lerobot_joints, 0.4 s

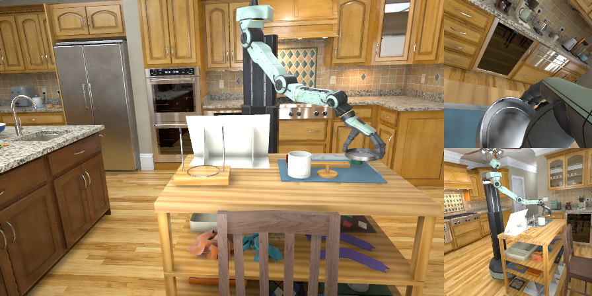R joints -51 45 42 15 -53 -26, 511 628 111, 0 0 -100, 32 95 0, 115, tips 21 -20 144, 28 131 146, 5 131 147, -16 126 145. Torso joints 843. Base. Camera 1882 513 496, -89 -36 -27, -37 93 -3
{"j1.pos": -50.9, "j2.pos": 44.6, "j3.pos": 42.5, "j4.pos": 15.3, "j5.pos": -52.9, "j6.pos": -25.9, "grip.pos": 100, "thumb_x.pos": 20.7, "thumb_y.pos": -20.4, "thumb_z.pos": 143.8, "index_x.pos": 27.5, "index_y.pos": 130.8, "index_z.pos": 145.7, "middle_x.pos": 5.1, "middle_y.pos": 131.2, "middle_z.pos": 147.3, "ring_x.pos": -16.3, "ring_y.pos": 126.1, "ring_z.pos": 145.3, "t1.pos": 842.6, "forward.pos": 0.0, "left.pos": 0.0, "turn_left.pos": 0.0}

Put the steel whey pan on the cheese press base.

{"j1.pos": -50.7, "j2.pos": 44.2, "j3.pos": 43.8, "j4.pos": 15.3, "j5.pos": -53.7, "j6.pos": -25.8, "grip.pos": 100, "thumb_x.pos": 16.2, "thumb_y.pos": -0.9, "thumb_z.pos": 146.8, "index_x.pos": 26.5, "index_y.pos": 111.3, "index_z.pos": 150.6, "middle_x.pos": 6.0, "middle_y.pos": 116.7, "middle_z.pos": 149.3, "ring_x.pos": -15.4, "ring_y.pos": 121.8, "ring_z.pos": 146.3, "t1.pos": 841.7, "forward.pos": 0.0, "left.pos": 0.0, "turn_left.pos": 0.0}
